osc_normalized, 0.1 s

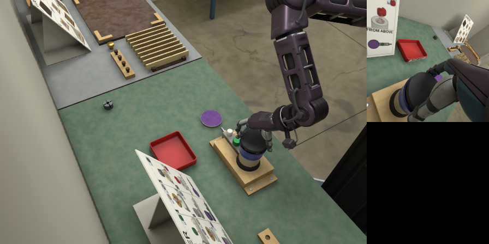R 449 -189 150, 1 0 -100, 47 -88 0, 81, tips 14 -8 104, 20 85 106, 6 88 105, -9 35 48, -18 35 43. Base. Camera 873 152 861, -31 -54 -78, -87 50 0

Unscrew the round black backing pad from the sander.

[0.000, 0.000, 0.000, 0.004, -0.002, -0.011, -1.00, 0.000, 0.000, 0.000, 0.000, 0.012, -0.004, 0.000, 0.000, 0.000, 0.001, -0.003, 0.018, -0.003, 0.002, 0.010, 0.000, 0.000, 0.000]
